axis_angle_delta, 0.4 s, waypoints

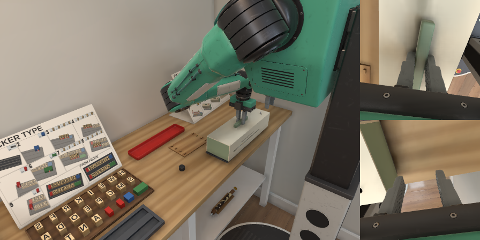R 284 -444 111, 1 0 -100, -1 -100 0, 46. L 312 -195 111, 1 0 -100, -100 0 -1, 16. Base. Camera -172 723 694, 61 -63 -49, -74 -67 -5

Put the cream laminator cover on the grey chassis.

right position: 0.0 0.0 0.0; rotation: 0.19 0.19 -0.96 0.1
left position: 0.4 0.1 0.5; rotation: -0.12 0.78 0.62 0.8; gripper: 0.7
base: 0.0 0.0 0.0
